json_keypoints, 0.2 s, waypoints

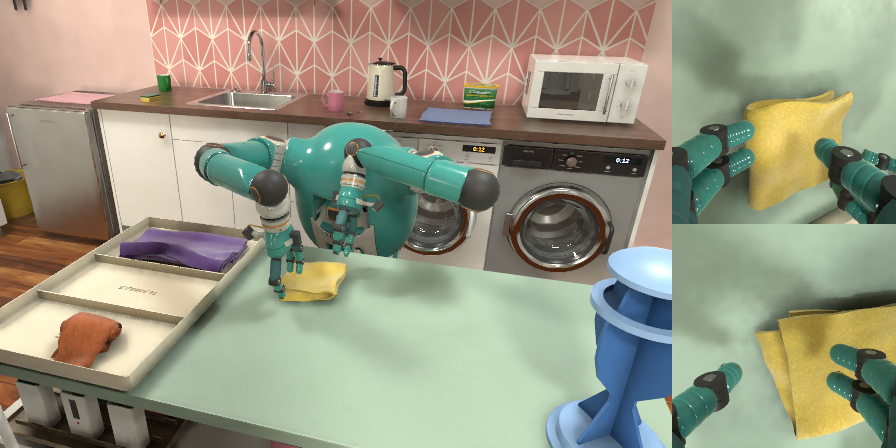R 564 0 854, -21 5 -98, -98 -1 21, 64, tips 0 -40 145, 12 42 147, -12 40 147. L 424 78 876, 49 -5 -87, 87 2 49, 44, tips 0 31 146, 12 -30 147, -12 -30 147. Base. Camera 1433 367 1408, -88 -26 -41, -29 96 1
{"right": {"points": [588.9, -5.7, 971.1, 605.5, 0.6, 845.2, 522.9, -0.4, 862.5], "thumb": [0.0, -40.4, 145.5], "index": [11.5, 42.0, 146.7], "middle": [-11.5, 40.1, 146.7]}, "left": {"points": [365.1, 83.7, 980.1, 452.1, 78.4, 891.6, 396.2, 77.3, 860.0], "thumb": [0.0, 31.4, 145.6], "index": [11.5, -29.9, 146.7], "middle": [-11.5, -30.0, 147.0]}, "base": [0.0, 0.0, 0.000]}

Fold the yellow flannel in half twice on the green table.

{"right": {"points": [587.3, -3.9, 989.4, 604.5, 2.3, 863.3, 520.6, 1.5, 881.0], "thumb": [0.0, -41.6, 145.3], "index": [11.5, 41.3, 146.6], "middle": [-11.5, 41.3, 146.6]}, "left": {"points": [366.7, 84.0, 1001.1, 459.2, 78.9, 915.7, 392.0, 77.6, 877.8], "thumb": [0.0, 38.0, 145.5], "index": [11.5, -36.7, 146.6], "middle": [-11.5, -36.8, 146.9]}, "base": [-0.1, 0.0, 0.000]}
